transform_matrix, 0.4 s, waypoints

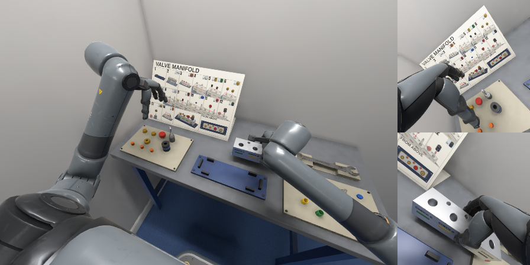R 560 -78 74, -1 0 -100, 100 0 -1, 49, tips 17 15 124, 27 81 125, 6 81 125, -16 81 121. L 493 355 224, 0 0 -100, -100 0 0, 96, tips 17 13 122, 29 -106 123, 6 -107 125, -18 -107 121. Base. Head 22 45. Camera 128 29 547, 66 26 -71, 37 -93 0
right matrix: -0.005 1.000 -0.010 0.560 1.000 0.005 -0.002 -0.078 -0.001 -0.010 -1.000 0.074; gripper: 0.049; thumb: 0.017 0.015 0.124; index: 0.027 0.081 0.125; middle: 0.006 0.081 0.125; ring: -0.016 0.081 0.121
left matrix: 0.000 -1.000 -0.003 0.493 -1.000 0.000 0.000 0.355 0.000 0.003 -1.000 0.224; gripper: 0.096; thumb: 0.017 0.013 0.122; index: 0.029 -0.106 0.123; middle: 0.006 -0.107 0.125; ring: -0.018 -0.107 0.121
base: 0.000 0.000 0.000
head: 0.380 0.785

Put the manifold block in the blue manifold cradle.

right matrix: 0.010 1.000 -0.012 0.481 1.000 -0.010 -0.003 -0.006 -0.003 -0.012 -1.000 0.081; gripper: 0.035; thumb: 0.023 0.066 0.102; index: 0.025 0.050 0.117; middle: 0.006 0.063 0.121; ring: -0.015 0.073 0.120
left matrix: 0.000 -1.000 0.000 0.491 -1.000 0.000 0.000 0.356 0.000 0.000 -1.000 0.224
